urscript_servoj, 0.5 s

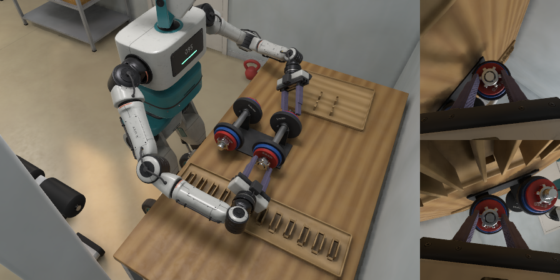R joints 54 34 -41 48 128 -96 117, 538 -165 85, -13 97 -23, -87 0 49, 55. L joints 27 45 -24 102 -81 55 -99, 533 120 87, 37 -85 -38, 71 0 71, 55. Torso joints 332. Base. Camera 737 -811 988, -35 55 -76, 86 52 -1
servoj([0.9490, 0.5995, -0.7169, 0.8318, 2.2373, -1.6754, 2.0443]) # right
rq_move(145) # right
servoj([0.4668, 0.7778, -0.4182, 1.7719, -1.4197, 0.9580, -1.7210]) # left
rq_move(145) # left
set_torso([0.332])
set_base([0.000, 0.000, 0.0000])

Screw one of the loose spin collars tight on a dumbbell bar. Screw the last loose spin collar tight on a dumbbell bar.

servoj([0.9449, 0.6021, -0.7138, 0.8409, 2.2342, -1.6693, 2.0330]) # right
rq_move(115) # right
servoj([0.4800, 0.7764, -0.4254, 1.7632, -1.4195, 0.9674, -1.7062]) # left
rq_move(115) # left
set_base([0.000, 0.000, -0.0002])
